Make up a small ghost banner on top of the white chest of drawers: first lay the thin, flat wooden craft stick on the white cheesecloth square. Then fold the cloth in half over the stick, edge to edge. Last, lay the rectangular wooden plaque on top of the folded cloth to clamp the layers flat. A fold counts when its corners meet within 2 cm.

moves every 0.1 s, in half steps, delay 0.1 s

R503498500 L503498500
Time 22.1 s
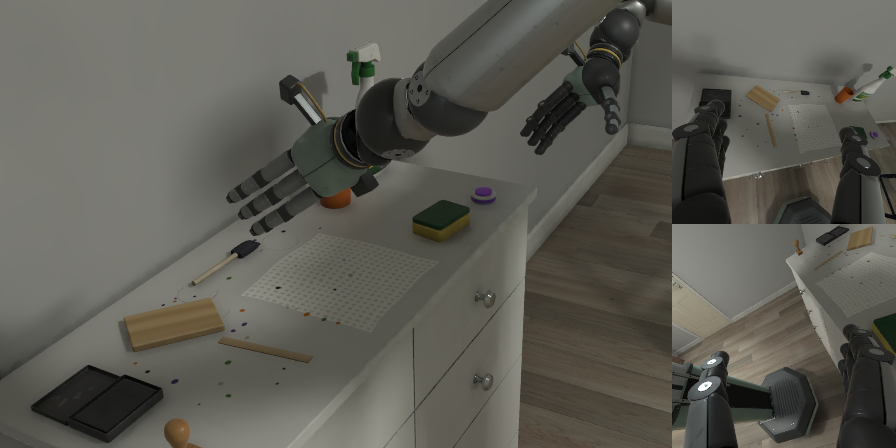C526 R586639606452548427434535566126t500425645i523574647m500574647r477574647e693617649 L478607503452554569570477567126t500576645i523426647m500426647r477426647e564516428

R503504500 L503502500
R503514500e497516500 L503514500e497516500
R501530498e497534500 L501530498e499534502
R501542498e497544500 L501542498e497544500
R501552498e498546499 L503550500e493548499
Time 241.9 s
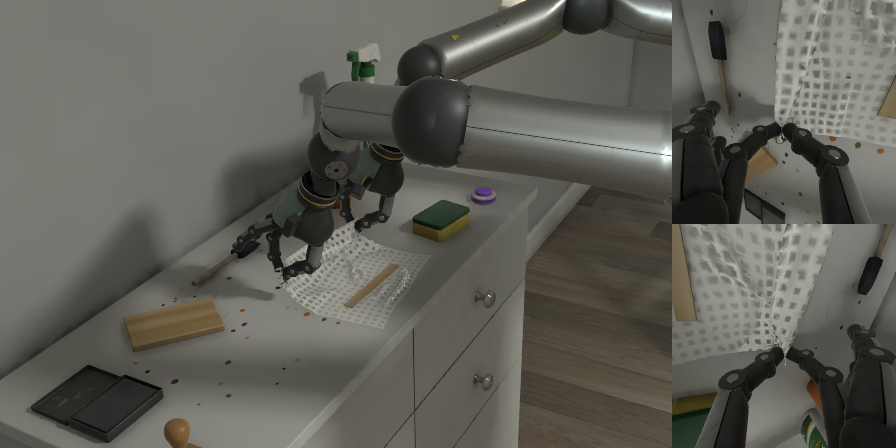C526 R497677612465591522414460532000t500491646i523578645m500507648r477586642e591588614 L470674570464590523574543449000t500508646i523423645m500491648r477423645e521585487

R515492494494502492500 L534482484495500490500e503484500
R516494493494502492500 L534488482493500489500e505482504
R518494494494502492500 L534492482492500488500e503490505
R519496496494502492500 L534496482492500488500
R518498494492504491500 L533502483492500488500
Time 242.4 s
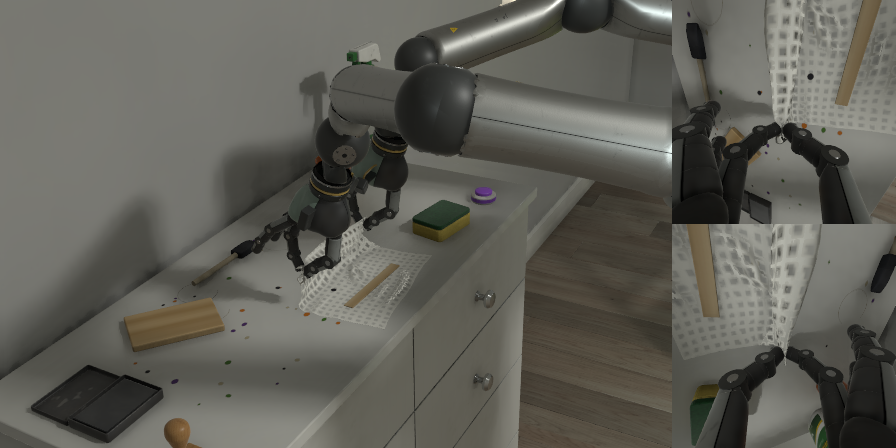C526 R501676610473595517412468535000t500491646i523578645m500507648r477586642e591587614 L478672565473595518578532446000t500508646i523423645m500491648r477423645e521581485

R518500494492504491500 L530506483492500488500
R516500493494504492500 L527508486492500488500
R514500496495502493500 L521506491494500492500
R510500498 L515502494497500495500
R507498498498500499500
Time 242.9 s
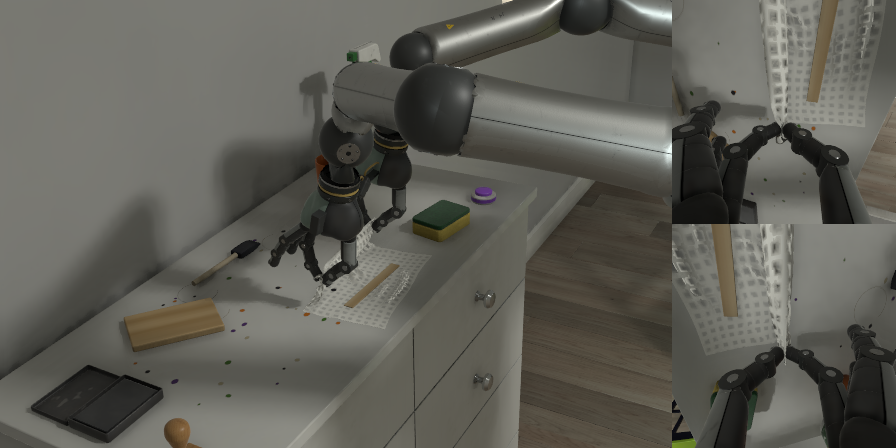C526 R504676609479597513411476539000t500491646i523578645m500507648r477586642e590588612 L484674562482598512580522445000t500508646i523423645m500491648r477423645e521582486

R506498500 L504498498498500499500
hold
hold
hold
hold
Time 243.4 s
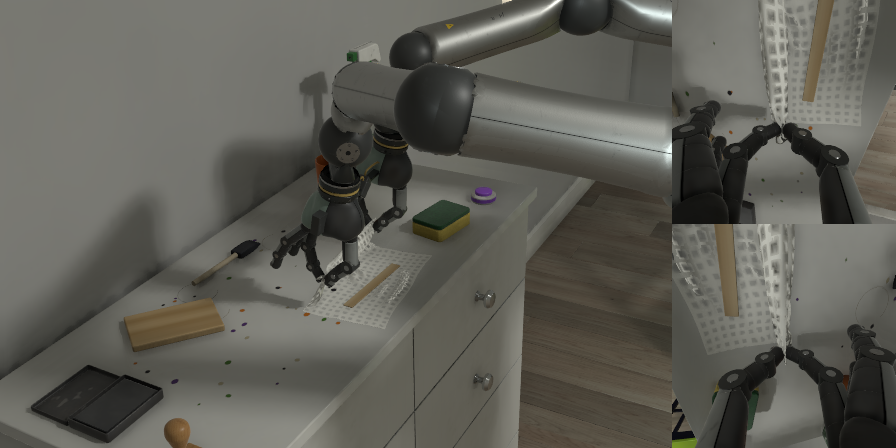C526 R504676609480597513411476539000t500491646i523578645m500507648r477586642e590588612 L484674562482598512581521445000t500508646i523423645m500491648r477423645e521582486

hold
hold
R504498501
hold
hold
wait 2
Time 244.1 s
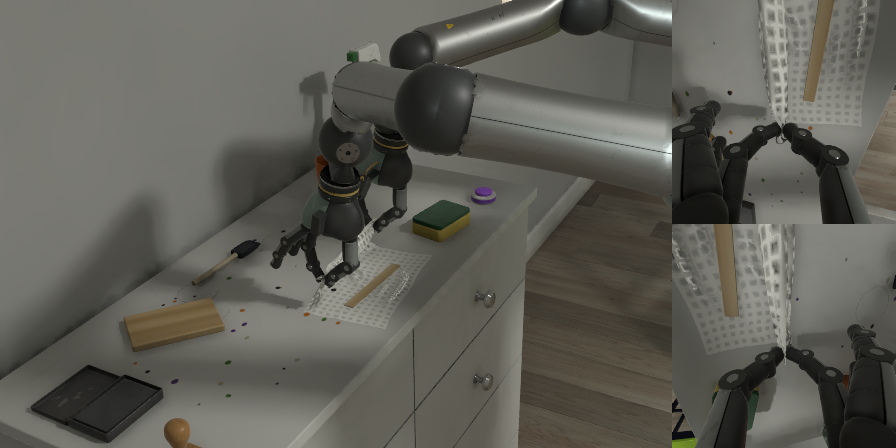C526 R504676609480597513411476539000t500491646i523578645m500507648r477586642e590588612 L484674562482598512581521445000t500508646i523423645m500491648r477423645e521582486

hold
hold
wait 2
R506498500
hold
R504498501
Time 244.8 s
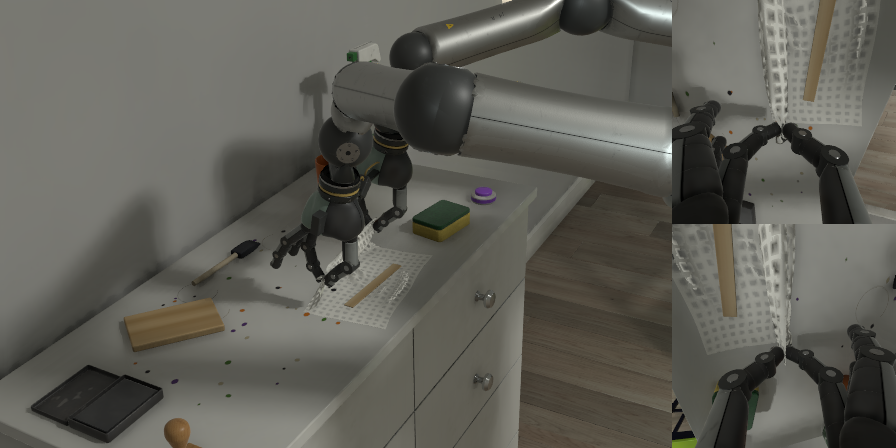C526 R504676609480597513411476539000t500491646i523578645m500507648r477586642e590588613 L484674562482598512581521445000t500508646i523423645m500491648r477423645e521582486

hold
hold
hold
hold
hold
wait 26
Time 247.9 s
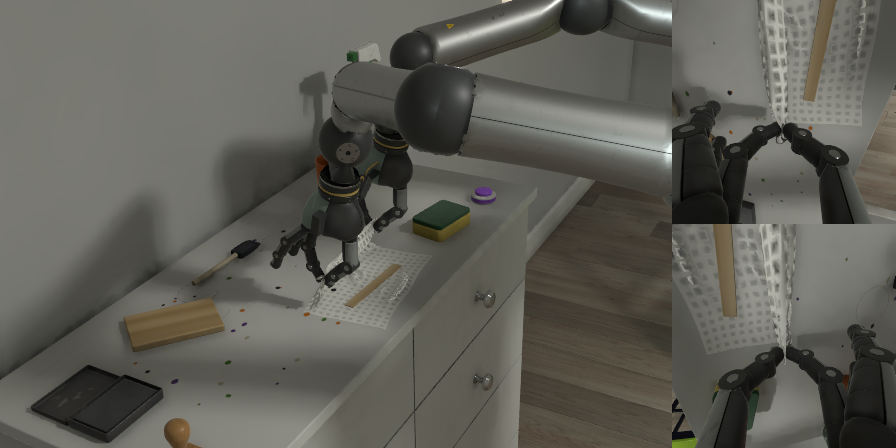C526 R504676609480597513411476539000t500491646i523578645m500507648r477586642e590588613 L484674562482598512581521445000t500508646i523423645m500491648r477423645e521582486

hold
hold
hold
hold
hold
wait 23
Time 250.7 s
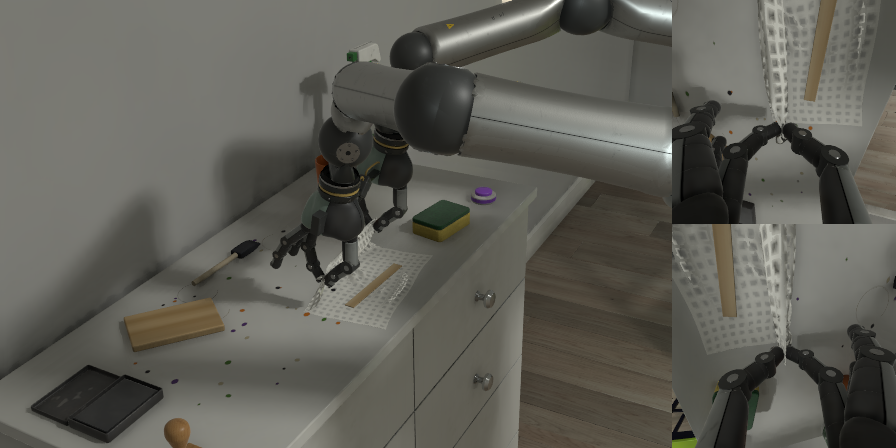C526 R504676609480597513411476539000t500491646i523578645m500507648r477586642e590588613 L484674562482598512581521445000t500508646i523423645m500491648r477423645e521582486

hold
hold
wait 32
R507500498 L510500498
R511500496498500499500 L515502494
R518502494498502496500 L520504488498500499500
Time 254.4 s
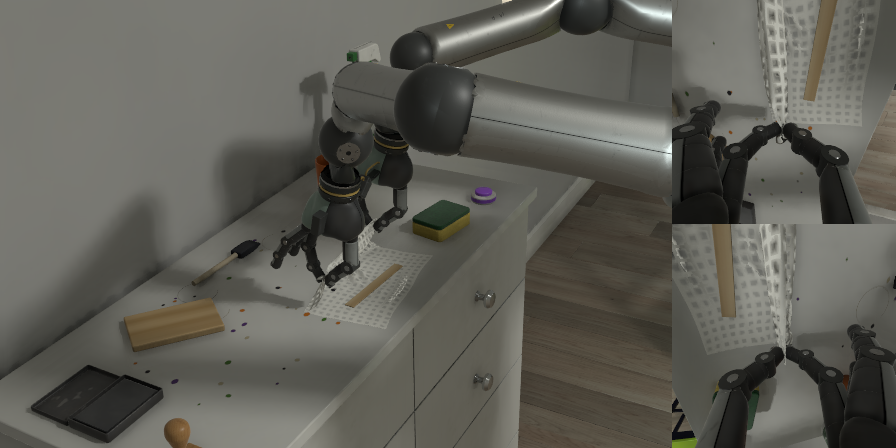C526 R505676608480597512411476539000t500491646i523578645m500507648r477586642e590588613 L485674561482598512581521445000t500508646i523423645m500491648r477423645e521582485

R523504491497502495500 L526508485497498495500
R526506488495500493500 L531510482497498495500
R525508489495500493500 L531512482497498495500
R525508489495502493500 L530512483497496495500
R525508489495502493500 L526514485497496495500e500500500
